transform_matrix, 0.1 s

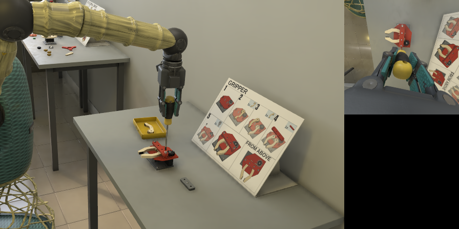R 725 -223 239, 0 0 -100, 98 19 0, 31. Base. Camera 626 -1440 769, 8 91 -41, 100 -6 7
matrix: -0.189 0.982 0.000 0.725 0.982 0.189 -0.001 -0.223 -0.001 0.000 -1.000 0.239; gripper: 0.031
base: 0.000 0.000 0.000

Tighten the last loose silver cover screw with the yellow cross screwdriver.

matrix: -0.619 0.785 0.001 0.724 0.785 0.619 -0.001 -0.223 -0.001 0.000 -1.000 0.239; gripper: 0.000
